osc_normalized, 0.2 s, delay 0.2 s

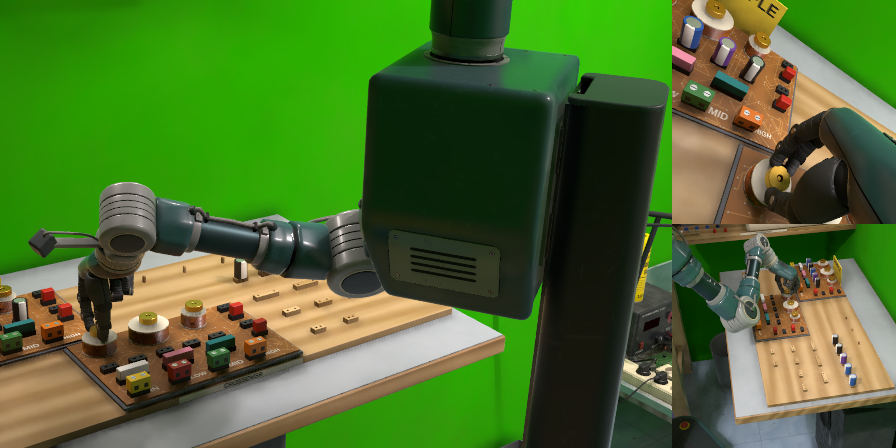R 562 -135 59, 1 1 -100, 72 -69 0, 17, tips 15 30 124, 24 62 125, 6 62 125, -10 43 56, -22 42 51. Base. Camera -150 931 705, 31 -88 -36, -94 -35 4

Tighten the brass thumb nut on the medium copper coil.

[0.000, -0.002, 0.000, -0.008, -0.008, -0.031, 0.95, 0.000, 0.000, 0.000, 0.000, 0.000, 0.000, 0.000, 0.000, 0.000, 0.000, 0.000, 0.000, 0.000, 0.000, 0.000, 0.000, 0.000, 0.000]
